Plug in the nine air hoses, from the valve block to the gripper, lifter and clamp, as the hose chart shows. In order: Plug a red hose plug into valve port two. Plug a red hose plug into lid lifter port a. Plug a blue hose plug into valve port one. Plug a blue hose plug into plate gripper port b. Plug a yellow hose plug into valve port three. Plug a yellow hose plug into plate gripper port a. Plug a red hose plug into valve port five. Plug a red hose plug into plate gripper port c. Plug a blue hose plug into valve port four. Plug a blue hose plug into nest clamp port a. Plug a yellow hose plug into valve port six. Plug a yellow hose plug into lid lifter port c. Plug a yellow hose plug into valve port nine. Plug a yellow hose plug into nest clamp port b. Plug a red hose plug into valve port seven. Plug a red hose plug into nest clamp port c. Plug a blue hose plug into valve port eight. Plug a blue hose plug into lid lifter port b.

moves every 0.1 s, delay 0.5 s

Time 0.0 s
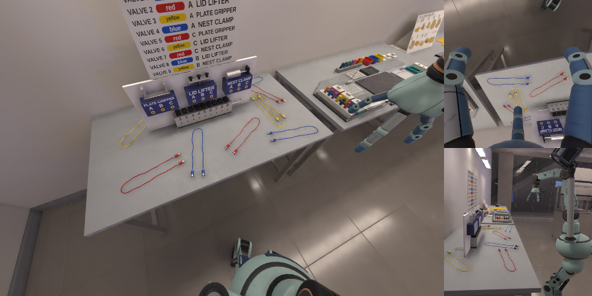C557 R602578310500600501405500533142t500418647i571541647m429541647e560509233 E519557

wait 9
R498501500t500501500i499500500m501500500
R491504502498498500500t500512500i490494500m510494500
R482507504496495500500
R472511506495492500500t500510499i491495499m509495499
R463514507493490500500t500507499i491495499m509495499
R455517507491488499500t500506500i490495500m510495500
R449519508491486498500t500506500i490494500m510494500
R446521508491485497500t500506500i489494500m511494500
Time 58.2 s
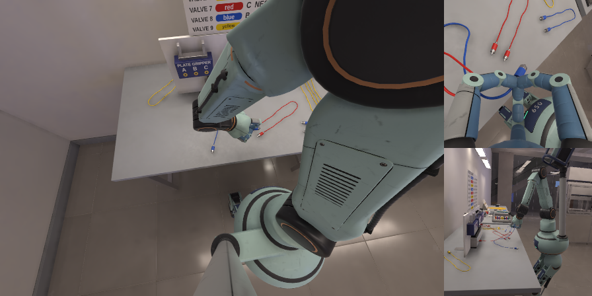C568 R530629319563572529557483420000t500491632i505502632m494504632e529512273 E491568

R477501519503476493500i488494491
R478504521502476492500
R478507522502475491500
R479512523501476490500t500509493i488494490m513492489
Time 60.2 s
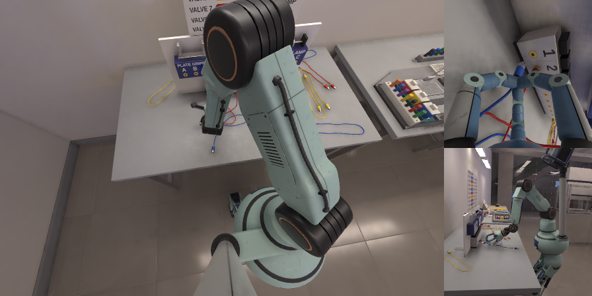C568 R491656373498552585574444536000t500492632i505502632m493504633e511539303 E491568

R500499500507503501500
R499500501508503501500
R499500500508503501500
R500500500507503501500
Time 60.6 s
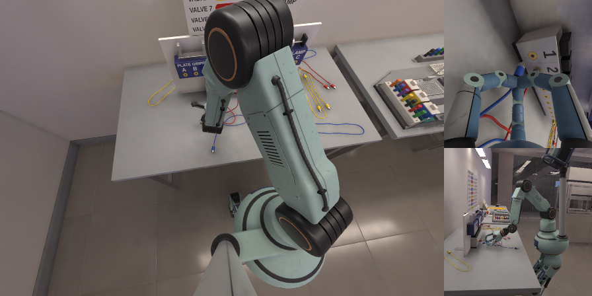C568 R491656374498552585574444536000t500492632i505502632m493504633e511540304 E491568

R501500500506503501500
R500500500505502501500
R500500500504502501500
hold
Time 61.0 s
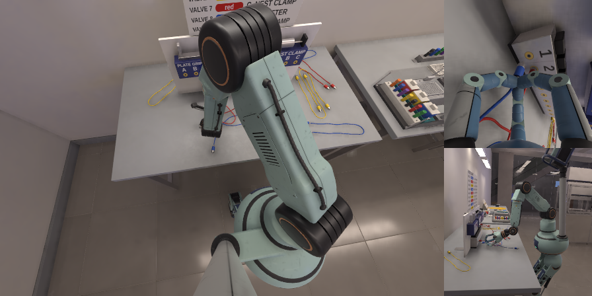C568 R491656374501544590576442528000t500492632i505502632m493504633e508543305 E491568

R500500500501500500500
hold
hold
hold
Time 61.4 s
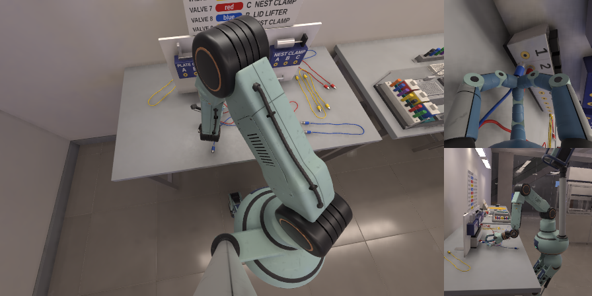C568 R492656374503537593578441520000t500492632i505502632m493504633e505548306 E491568

R499500502
R499501505501501500500
R499501506
R498501505
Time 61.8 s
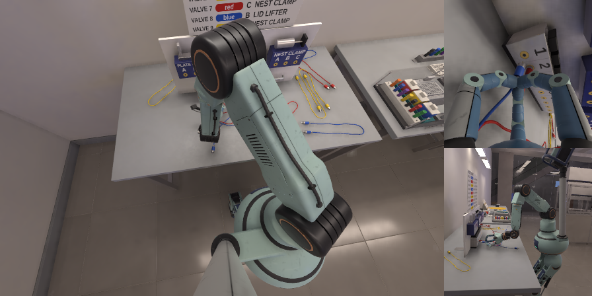C568 R492656374504535594578441519000t500492632i505502632m493504633e504549306 E491568

R499500505
R499500506
R499500506
R499500506
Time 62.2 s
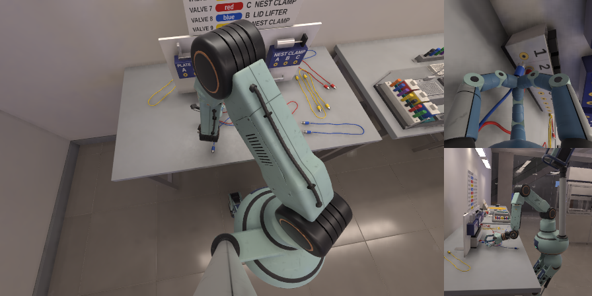C568 R491656376505534594579441518000t500492632i505502632m493504633e504549306 E491568

R499500506
R499500507
R499500508
R499499510t500509494
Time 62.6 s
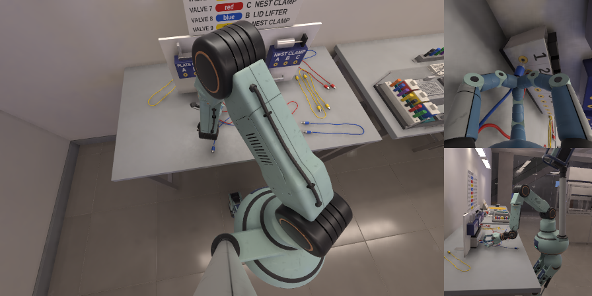C568 R491656378505534594579441518000t500492632i505502632m493504633e504550307 E491568

R498499511
R498499513
R498500513
R498501511i489494491
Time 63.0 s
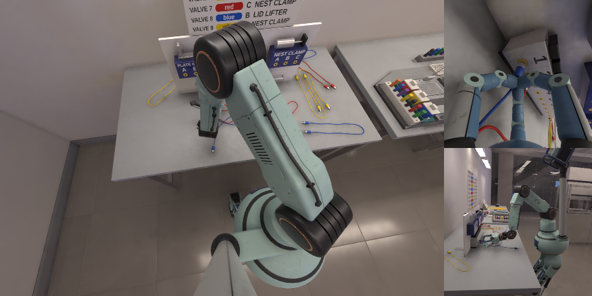C568 R490656380505535594578441518000t500492632i505502632m493504632e505550308 E491568

hold
hold
R500500507m513492491
R501500503
